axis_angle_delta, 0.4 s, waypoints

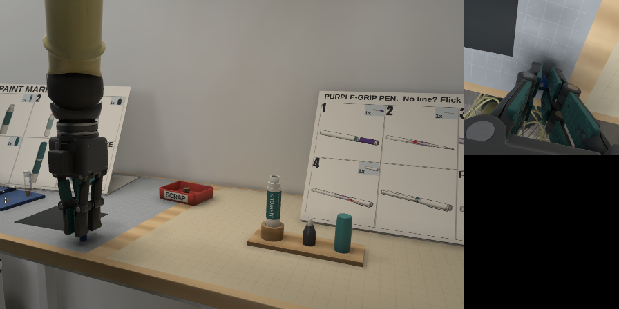R 427 185 36, 0 0 -100, 50 -87 0, 12. Camera 272 -453 269, 59 79 -18, 81 -59 2

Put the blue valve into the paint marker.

position: 0.3 -0.1 3.4; rotation: -0.13 -0.84 0.53 0.1; gripper: 0.0
